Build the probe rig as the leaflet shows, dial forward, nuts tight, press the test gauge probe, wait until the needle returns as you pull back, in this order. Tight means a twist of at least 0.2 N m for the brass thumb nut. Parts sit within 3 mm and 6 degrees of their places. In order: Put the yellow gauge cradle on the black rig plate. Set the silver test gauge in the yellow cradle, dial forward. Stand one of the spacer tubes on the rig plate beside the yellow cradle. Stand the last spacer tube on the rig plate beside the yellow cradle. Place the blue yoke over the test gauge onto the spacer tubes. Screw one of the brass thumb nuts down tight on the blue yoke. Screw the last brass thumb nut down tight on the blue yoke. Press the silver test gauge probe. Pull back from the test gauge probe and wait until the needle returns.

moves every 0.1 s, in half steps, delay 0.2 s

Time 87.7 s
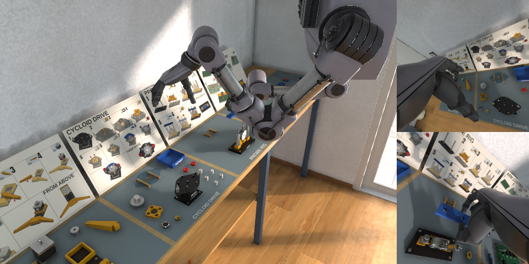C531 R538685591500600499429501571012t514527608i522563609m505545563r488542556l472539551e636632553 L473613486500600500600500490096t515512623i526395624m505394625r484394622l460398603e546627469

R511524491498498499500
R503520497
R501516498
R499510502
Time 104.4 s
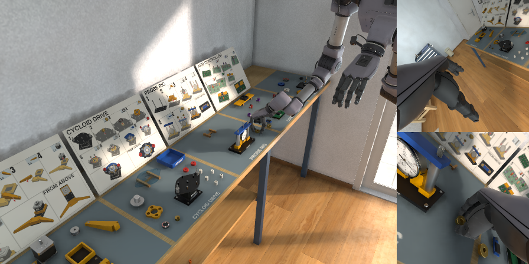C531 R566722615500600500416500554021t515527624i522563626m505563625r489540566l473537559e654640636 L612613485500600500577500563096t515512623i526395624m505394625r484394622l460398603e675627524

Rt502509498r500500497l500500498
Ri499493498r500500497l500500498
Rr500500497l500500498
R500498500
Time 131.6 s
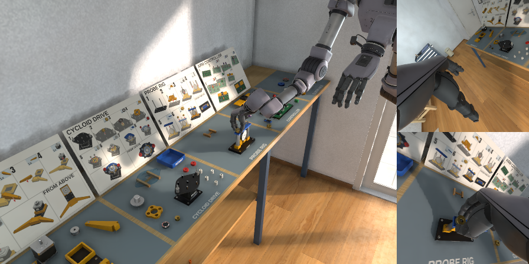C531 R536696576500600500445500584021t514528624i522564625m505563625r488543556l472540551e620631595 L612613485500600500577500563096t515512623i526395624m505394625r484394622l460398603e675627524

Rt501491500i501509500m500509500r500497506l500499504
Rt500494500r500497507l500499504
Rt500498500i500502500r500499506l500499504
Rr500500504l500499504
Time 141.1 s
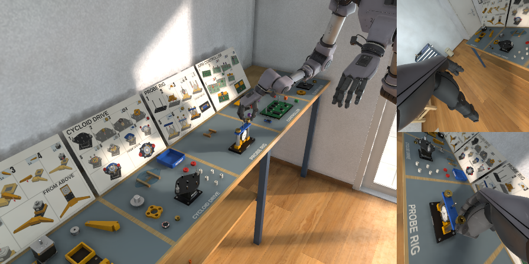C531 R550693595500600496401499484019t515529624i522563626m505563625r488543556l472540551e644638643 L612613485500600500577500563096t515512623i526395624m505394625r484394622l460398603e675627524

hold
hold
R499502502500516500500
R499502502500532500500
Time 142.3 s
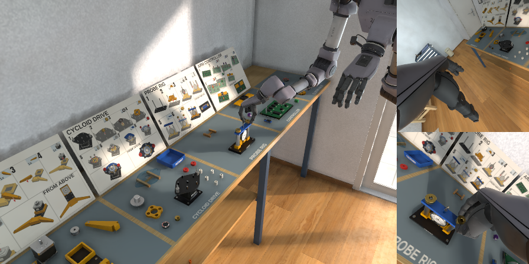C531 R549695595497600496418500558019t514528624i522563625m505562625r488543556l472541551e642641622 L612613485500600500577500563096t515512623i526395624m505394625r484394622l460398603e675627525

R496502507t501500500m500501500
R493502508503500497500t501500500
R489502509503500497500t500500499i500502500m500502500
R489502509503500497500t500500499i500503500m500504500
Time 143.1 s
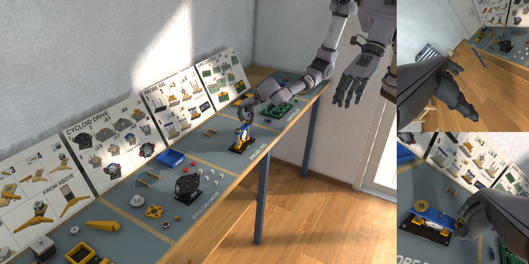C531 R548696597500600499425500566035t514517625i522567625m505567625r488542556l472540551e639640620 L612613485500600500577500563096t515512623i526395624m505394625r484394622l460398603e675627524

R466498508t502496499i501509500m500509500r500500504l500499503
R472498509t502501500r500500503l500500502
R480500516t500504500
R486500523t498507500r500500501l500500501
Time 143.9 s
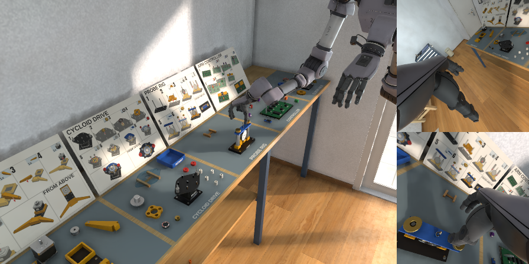C531 R539695601500600499425500567064t522505624i524584625m505584625r489540566l473538559e631639622 L611612484500600500577500563096t515512623i526395624m505394625r484394622l460398603e675627524

R527504515t487503500
R530506506t486496500
R525508487t487490500
R518506479t491487500
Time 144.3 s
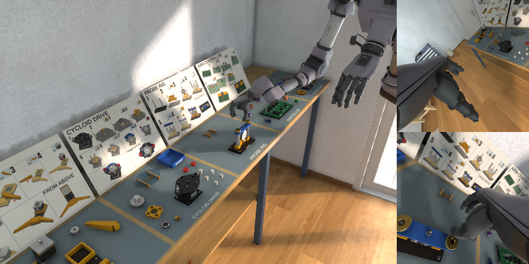C531 R542695605499600500426499567048t518521623i524584625m505584625r489540566l473538560e635639626 L611613485500600500577500563096t515512623i526395624m505394625r484394622l460398603e675627525

R506502475t496485500
R496500475t500489500
R487500483t502494500
R483500488t505498501
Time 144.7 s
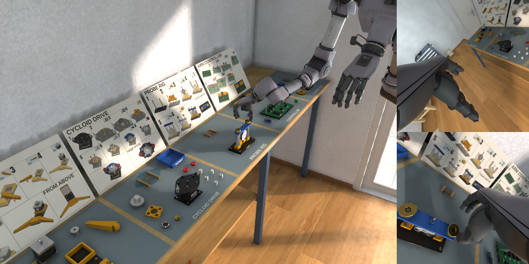C531 R545696601500600500425500566059t505510623i524584625m505584625r489540566l473538560e636640623 L612613485500600500577500563096t515512623i526395624m505394625r484394622l460398603e675627525

R478498497t507501501
R477498505t509504501
R479498512t510508501
R482498521t507512501
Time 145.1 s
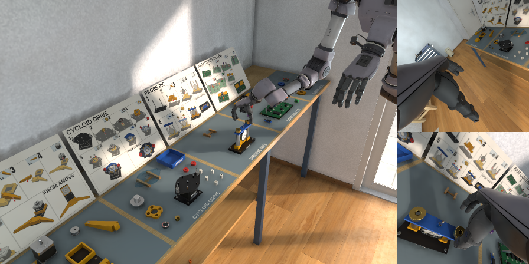C531 R543696598501600500425501566070t507499623i524584625m505584625r489540566l473538560e634639620 L612613485500600500577500563096t515512623i526395624m505394625r484394622l460398603e675627525

R493498527t503514501
R503500528t498515500
R515502526t496513500
R522504522
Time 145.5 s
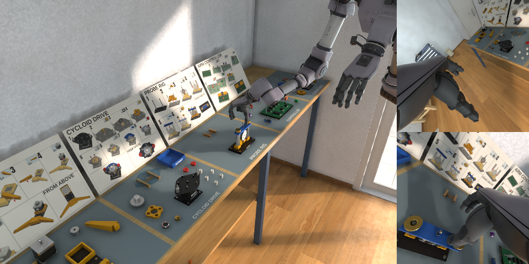C531 R539696600500600499425500566067t523502624i524584625m505584625r489540566l473538560e631639622 L612613484500600500577500563096t515512623i526395624m505394625r484394622l460398603e675627524

R527504513t491502500
R528506499t490495500
R523506487t489491500
R519506481t491485501
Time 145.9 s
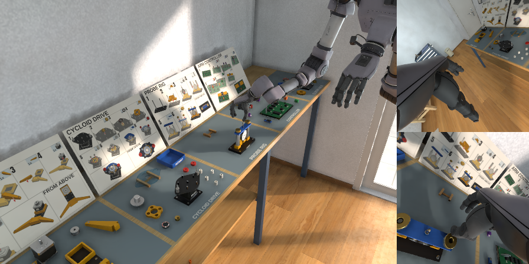C531 R543695604499600500425500567046t520523623i524584625m505584625r489540566l473538560e635640625 L611613485500600500577500563096t515512623i526395624m505394625r484394622l460398603e675627525

R510506476t495481501
R501504473t499479501
Rt502483500
R497500491t506491500
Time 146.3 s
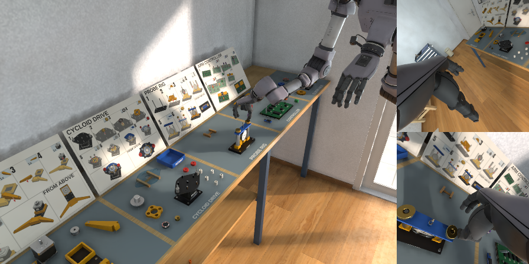C531 R545696601500600500425500566056t505513623i524584625m505584625r489540566l473538560e636640622 L612613485500600500577500563096t515512623i526395624m505394625r484394622l460398603e675627525

R500500500500500500500t507497500
R500500500t506505501
Rt504508501
R498500499t502508500
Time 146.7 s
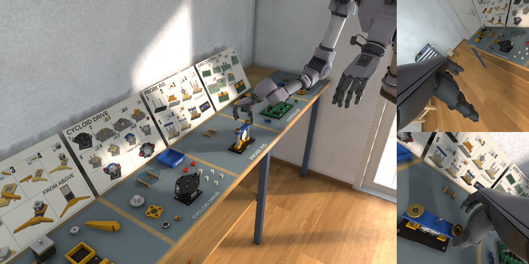C531 R545696599500600500425500566068t512501624i524584625m505584625r489540566l473538560e636640622 L612613485500600500577500563096t515512623i526395624m505394625r484394622l460398603e675627524

R491500497t502509500
R483500494t502509500
R477498499t502510501
R477498507t503512501
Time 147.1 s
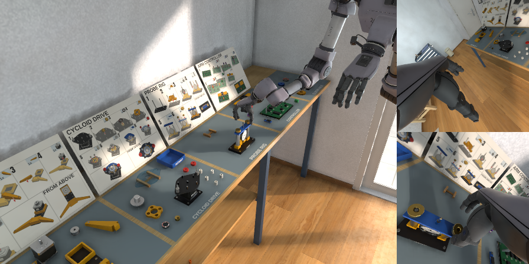C531 R545696599501600500425501566066t513503624i524584625m505584625r489540566l473538560e635640621 L612613485500600500577500563096t515512623i526395624m505394625r484394622l460398603e675627524

R480498516t502514500
R486500523t500516500
R495500528t497514500
R506502527t495510499
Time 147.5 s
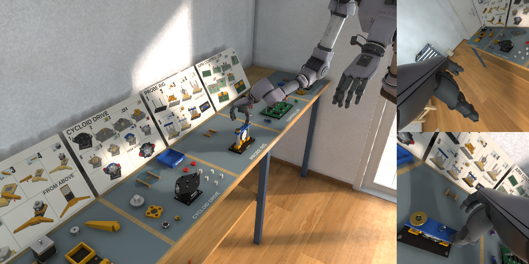C531 R540696598500600499425501566065t519504624i524584625m505584625r489540566l473538560e632639620 L612613484500600500577500563096t515512623i526395624m505394625r484394622l460398603e675627524

R515502524t493505499
R521502513t494498500
R520502503t496495500
R520502496t497492501
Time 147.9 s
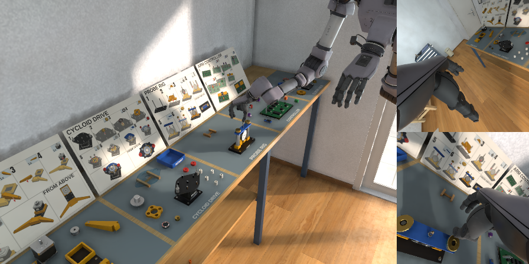C531 R541696604500600500425500566048t515521623i524584625m505584625r489540566l473538560e634639625 L612613485500600500577500563096t515512623i526395624m505394625r484394622l460398603e675627524

R517502487t499490501
R513504479t501488501
R504502474t503487500
R496502475t505489500
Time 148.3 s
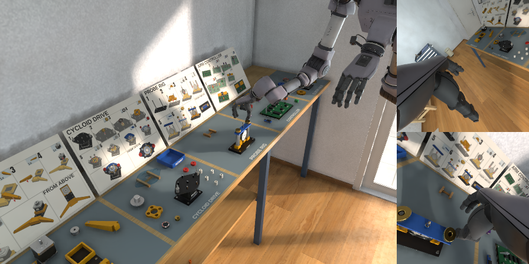C531 R545696604500600500425500566050t511519624i524584625m505584625r489540566l473538560e636640625 L612613485500600500577500563096t515512623i526395624m505394625r484394622l460398603e675627524

R484498478t507492500
R477498486t508498501
R476498496t507502501
R477498505t505506501
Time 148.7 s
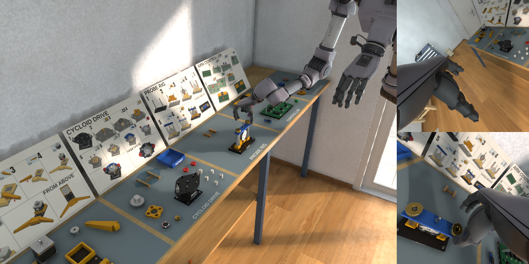C531 R544697599501600500424501566067t512502624i524584625m505584625r489540566l473538560e635640621 L612613485500600500577500563096t515512623i526395624m505394625r484394622l460398603e675627525

R481498513t502508500
R487498519t501511500
R494498523t498512500
R504500527t496512500
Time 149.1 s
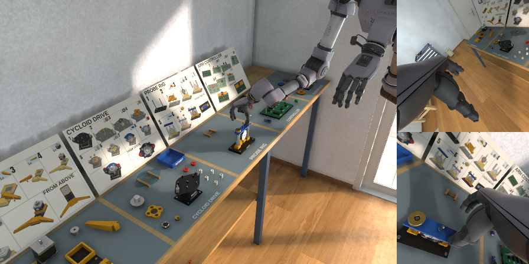C531 R540696599500600499425501566069t521501624i524584625m505584625r489540566l473538560e631639621 L612613484500600500577500563096t515512623i526395624m505394625r484394622l460398603e675627524

R513502523t493509500
R523504520t489507500
R526504511t488500500
R526506498t490494500
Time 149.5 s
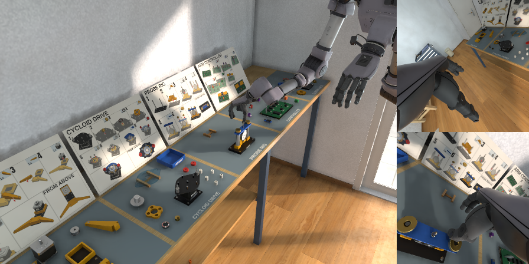C531 R540696603499600499425500566054t525515624i524584625m505584625r489540566l473538560e632639624 L611612485500600500577500563096t515512623i526395624m505394625r484394622l460398603e675627524

R522504486t494490501
R517504480t497487501
R506504475t500485501
R496502475t503487500
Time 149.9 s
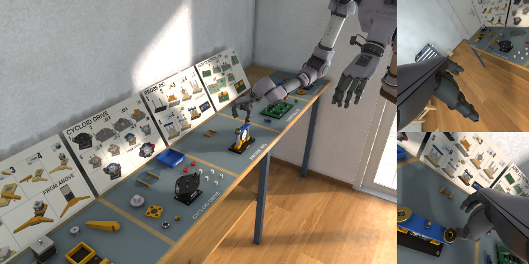C531 R544696604500600500425500566048t511521623i524584625m505584625r489540566l473538560e636640625 L611613485500600500577500563096t515512623i526395624m505394625r484394622l460398603e675627525

R485500480t505492500
R480498485t507497500
R477498494t508502501
R478498503t507506501
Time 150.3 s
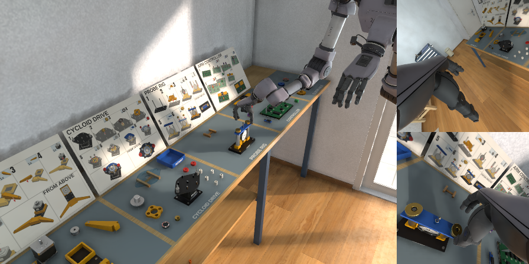C531 R545697599501600500425500566066t509503624i524584625m505584625r489540566l473538560e635640621 L612613485500600500577500563096t515512623i526395624m505394625r484394622l460398603e675627525

R481498513t505509501
R485498520t503512500
R494498525t500514500
R502500526t497515500
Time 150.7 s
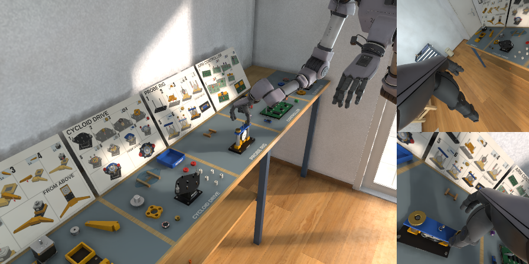C531 R540697599500600499425501566071t519498624i524584625m505584625r489540566l473538560e632639621 L612613484500600500577500563096t515512623i526395624m505394625r484394622l460398603e675627524

R513502523t496512500
R520502522t492509500
R526504517t489507500
R528504511t484504500
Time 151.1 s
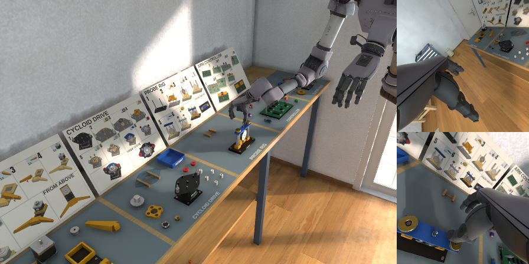C531 R540696602499600499425500567058t529511624i524584625m505584625r489540566l473538560e633639624 L611612484500600500577500563096t515512623i526395624m505394625r484394622l460398603e675627524

R527504503t481499500
R524506498t479494501
R519506494t477489501
R515506492t475484500
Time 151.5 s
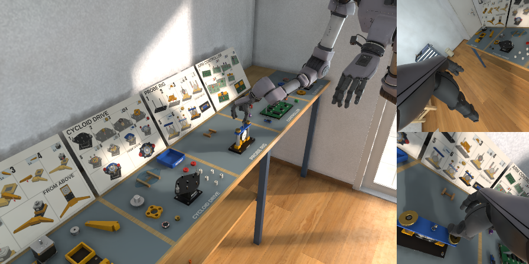C531 R543696601498600499426500567047t531522623i524584625m505584625r489540566l473538560e635640624 L611612484500600499577500563096t515512623i526395624m505394625r484394622l460398603e675627524

R514506496t477479500
Rt478475499
Rt477472498
Rt476468497
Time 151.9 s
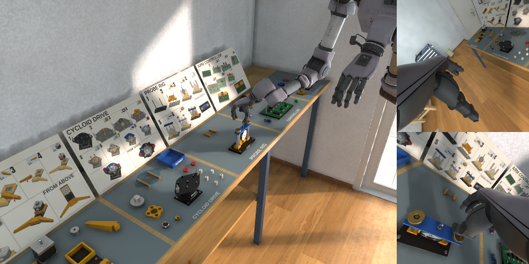C531 R542696599498600499426499567042t523527623i524584625m505584625r489540566l473538560e635640621 L611612485500600500577500563096t515512623i526395624m505394625r484394622l460398603e675627525

Rt476466497
Rt477469495
Rt487486495
Rt510510502
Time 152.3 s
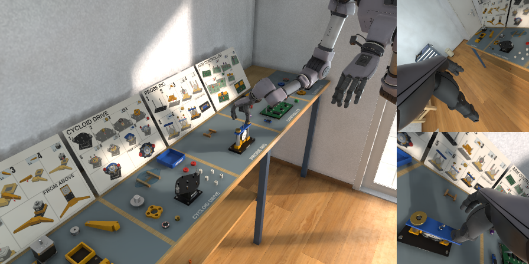C531 R543696598499600499426500567067t510502624i524584625m505584625r489540566l473538560e635640620 L611612484500600499577500563096t515512623i526395624m505394625r484394622l460398603e675627524

Rt515516505
Rt513516503
Rt506509501
R496500499t504507500
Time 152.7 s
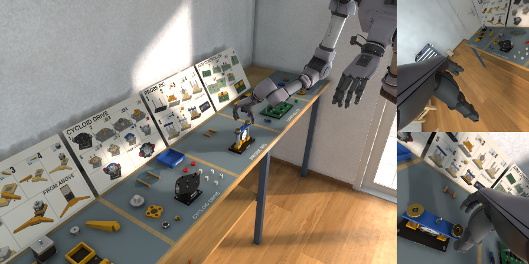C531 R545697599500600500425500566067t511502624i524584625m505584625r489540566l473538560e636640621 L612613485500600500577500563096t515512623i526395624m505394625r484394622l460398603e676627524

R489498496t504508501
R480498496t505509501
R475498498t505510501
R475498506t505513500
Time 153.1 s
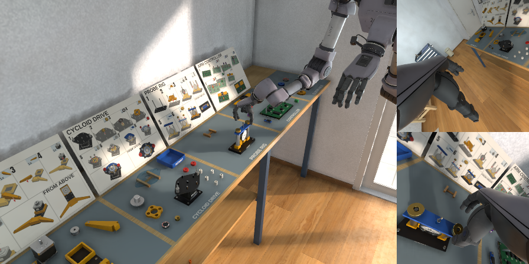C531 R545697599501600500425501566066t512503624i524584625m505584625r489540566l473538560e635640621 L612613485500600500577500563096t515512623i526395624m505394625r484394622l460398603e675627525

R480498516t502515500
R488498523t500515500
R499500527t497511500
R506502525t494506500
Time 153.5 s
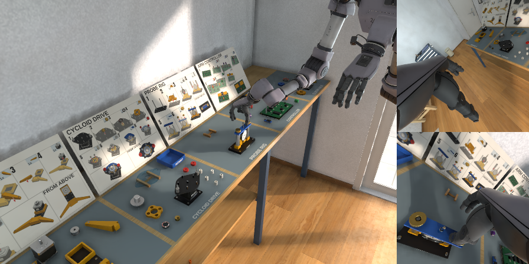C531 R540696599500600499425500566059t520510624i524584625m505584625r489540566l473538560e631639621 L612613485500600500577500563096t515512623i526395624m505394625r484394622l460398603e675627524

Rt493503500
Rt492501500
Rt491500500
Rt489499499
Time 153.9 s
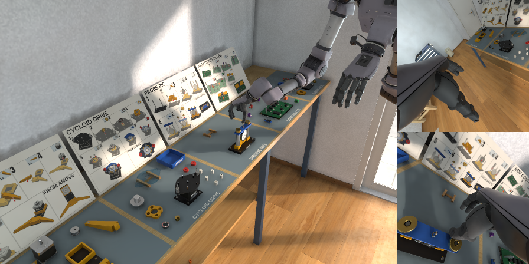C531 R540696602500600499425500566055t524514625i524584625m505584625r489540566l473538560e632639623 L611613484500600500577500563096t515512623i526395624m505394625r484394622l460398603e675627524

R505500510t488498499
R502492513t487497499
R501484515503492499500t488502500i500497501m500498501
R505482504500480500500t498504500i499494500m500494500
R510484491500464500500t502505500i499491500m500491500
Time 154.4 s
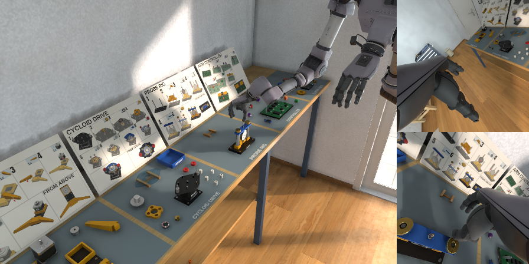C531 R539695604500600500425500566055t514514624i524584625m505584625r489540566l473538560e631639624 L611613485500600500577500563096t515512623i526395624m505394625r484394622l460398603e675627524

R522492480500442500500t503504500i500495500m500495500
R530500472500426500500t501503500i500496500m500495500
R535502470498420499500t501504500m500498500
R530502472498426499500t500498500i500499500m500500501
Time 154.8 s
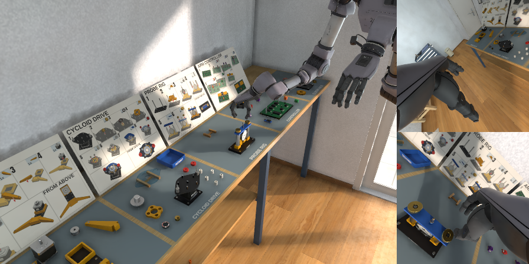C531 R543692601500600500407500537042t515519624i523576625m505576625r489540566l473538560e637639630 L612613485500600500577500563096t515512623i526395624m505394625r484394622l460398603e675627524

R524504479500444500500t500499500i500499500m500499500
R515510486498464499500t501509499i500495499m500495499r500500499l500500499
R506516494498482499500t500501500i500499500m500498500r500500501l500500501
R503518499r500500501l500500501
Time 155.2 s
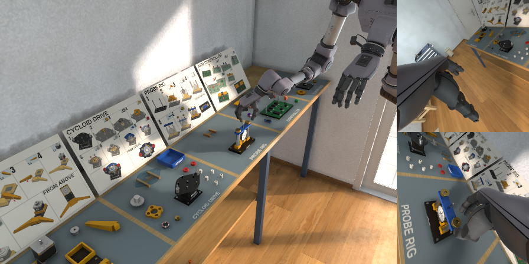C531 R549694595500600500401500486036t515521624i523573625m505573625r489540566l473538559e644639640 L612613485500600500577500563096t515512623i526395624m505394625r484394622l460398603e675627524

R503512499l500500501
Rt500501500i500498500m500497500
Rt500504500i500495500m500494500l500500499
hold
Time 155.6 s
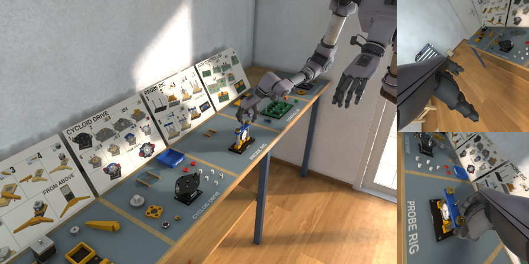C531 R550696595500600500401500484036t515521624i523572625m505572626r489540567l473538560e644639640 L612613485500600500577500563096t515512623i526395624m505394625r484394622l460398603e675627524

Rt500504500i500495500m500494500
Ri500495500m500494500
Rt500503501i500495500m500494500
Rt500503501i500495500m500494500
